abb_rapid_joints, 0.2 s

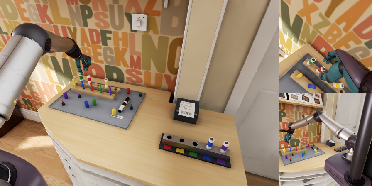R joints -12 67 18 47 -37 34 30, 781 239 136, 0 0 -100, 99 15 0, 38, tips 15 20 125, 24 73 126, 6 73 125, -10 40 66, -21 39 59. Torso joints 706. Base. Camera 18 -400 643, 76 26 -59, 32 -95 0
MoveAbsJ [-11.7,67.2,18.1,46.8,-36.9,33.7,29.9], vmax, fine, tool0;
g_MoveTo 38.2;
Set_thumb [14.8,20.0,124.7];
Set_index [23.6,73.3,125.5];
Set_middle [6.2,73.1,125.1];
Set_ring [-9.7,40.0,66.1];
Set_little [-21.0,39.0,59.3];
Set_torso [705.7];
Set_base [0.0,0.0,0.0];

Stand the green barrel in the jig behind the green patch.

MoveAbsJ [-14.9,73.6,20.7,35.4,-36.0,37.7,24.4], vmax, fine, tool0;
g_MoveTo 38.5;
Set_thumb [14.8,20.1,124.7];
Set_index [23.6,73.6,125.6];
Set_middle [6.2,73.0,125.1];
Set_ring [-9.7,40.0,66.2];
Set_little [-21.5,39.7,59.3];
Set_base [0.0,-0.2,0.0];
